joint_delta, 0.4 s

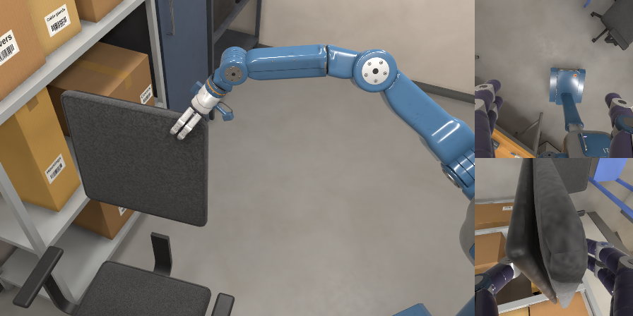R joints 143 45 51 -31 -48 -73, 657 -662 388, 51 -22 -83, 64 74 20, 66, tips 0 -42 146, 12 41 146, -12 42 147. L joints 155 0 44 0 -110 90, 550 225 623, 0 0 -100, 0 -100 0, 126, tips 0 75 145, 12 -74 147, -12 -74 147. Torso joints 844. Camera 894 182 1188, -29 -62 -73, -92 40 3

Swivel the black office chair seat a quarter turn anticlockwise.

R499500498504504499485t500512499i500494500m500490499 L499501499500500499500
